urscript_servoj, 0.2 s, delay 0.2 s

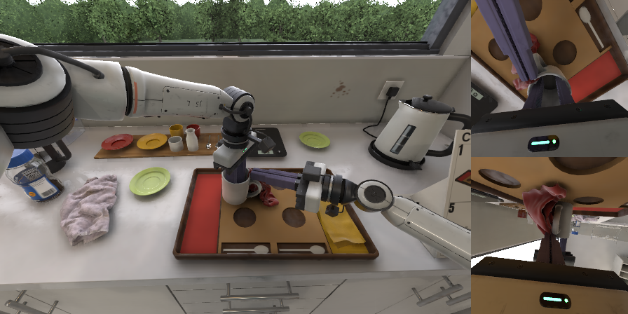R joints 29 56 -44 112 111 -22 129, 515 -81 111, 49 85 -18, -86 51 3, 2. L joints 109 -4 -123 63 -56 70 111, 521 -26 51, 0 0 -100, -82 57 0, 31. Torso joints 335. Base. Head -3 39. Camera 156 -4 465, 78 -4 -63, -5 -100 0
servoj([0.5105, 0.9699, -0.7606, 1.9538, 1.9435, -0.3902, 2.2437]) # right
rq_move(250) # right
servoj([1.9018, -0.0730, -2.1494, 1.1041, -0.9742, 1.2265, 1.9306]) # left
rq_move(193) # left
set_torso([0.335])
set_base([0.000, 0.000, 0.0000])
set_head([-0.0531, 0.6802])

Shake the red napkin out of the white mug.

servoj([0.5313, 0.9828, -0.7721, 1.9675, 1.9263, -0.3828, 2.2800]) # right
rq_move(255) # right
servoj([1.9144, -0.0690, -2.1424, 1.1124, -0.9704, 1.2343, 1.9294]) # left
rq_move(116) # left
set_base([0.000, 0.000, 0.0004])
